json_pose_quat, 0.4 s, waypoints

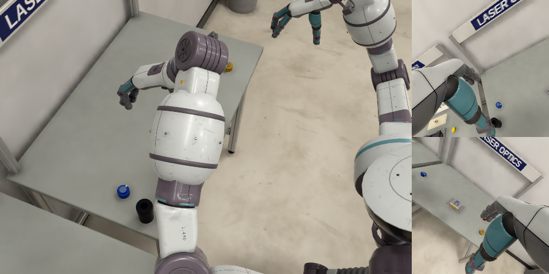R 420 -621 362, 0 0 -100, 100 0 0, 118, tips 21 -11 153, 30 126 155, 6 128 154. L 732 -136 458, 0 0 -100, -100 0 0, 118, tips 22 11 153, 30 -126 155, 6 -128 154. Camera 479 463 1243, 11 -56 -82, -97 -25 4
{"right": {"position": [0.420, -0.621, 0.362], "rotation": [0.001, 0.707, 0.707, 0.002], "gripper": 0.118, "thumb": [0.021, -0.011, 0.153], "index": [0.030, 0.126, 0.155], "middle": [0.006, 0.128, 0.154]}, "left": {"position": [0.732, -0.136, 0.458], "rotation": [0.000, 0.708, -0.706, -0.001], "gripper": 0.118, "thumb": [0.022, 0.011, 0.153], "index": [0.030, -0.126, 0.155], "middle": [0.006, -0.128, 0.154]}}

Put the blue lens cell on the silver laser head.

{"right": {"gripper": 0.086, "thumb": [0.022, 0.006, 0.153], "index": [0.030, 0.110, 0.155], "middle": [0.006, 0.110, 0.154]}, "left": {"position": [0.769, -0.121, 0.373], "rotation": [0.000, 0.730, -0.684, 0.005], "gripper": 0.086, "thumb": [0.022, -0.006, 0.153], "index": [0.030, -0.110, 0.155], "middle": [0.006, -0.110, 0.154]}}
